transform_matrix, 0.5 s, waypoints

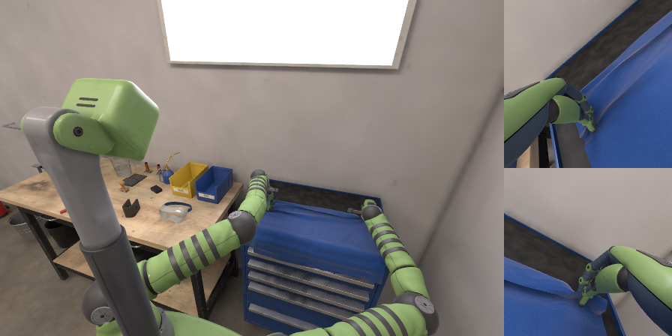R 868 -489 988, 42 -7 -90, 89 -15 43, 0, tips 14 26 147, 26 40 142, 5 42 144. L 789 -14 977, -8 2 -100, -98 19 8, 0, tips 15 -36 146, 22 -47 142, 5 -50 143. Camera -174 -262 1761, 83 29 -48, 33 -94 -1
right matrix: 0.171 0.892 0.419 0.868 0.985 -0.154 -0.074 -0.489 -0.002 0.426 -0.905 0.988; gripper: 0.000; thumb: 0.014 0.026 0.147; index: 0.026 0.040 0.142; middle: 0.005 0.042 0.144
left matrix: -0.194 -0.978 -0.082 0.789 -0.981 0.193 0.022 -0.014 -0.006 0.085 -0.996 0.977; gripper: 0.000; thumb: 0.015 -0.036 0.146; index: 0.022 -0.047 0.142; middle: 0.005 -0.050 0.143

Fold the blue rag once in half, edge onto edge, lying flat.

right matrix: 0.171 0.891 0.420 0.868 0.985 -0.154 -0.074 -0.489 -0.002 0.426 -0.905 0.988; thumb: 0.017 0.057 0.144; index: 0.019 0.028 0.136; middle: 0.005 0.031 0.138
left matrix: -0.194 -0.977 -0.084 0.783 -0.981 0.193 0.023 -0.013 -0.007 0.087 -0.996 0.981; thumb: 0.018 -0.064 0.141; index: 0.019 -0.032 0.135; middle: 0.006 -0.040 0.139
